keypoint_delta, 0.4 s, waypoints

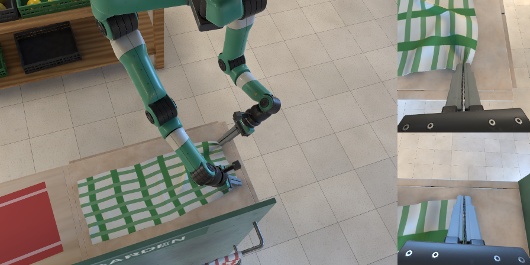R 248 1330 470, 60 78 16, 26 0 -96, 2. L 192 1331 632, -61 75 -27, -40 0 92, 2. Base. Camera 2488, 7 89 45, 100 -8 0

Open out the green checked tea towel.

R501503495497500512504500489 L498502504495501513506501489 B500500500
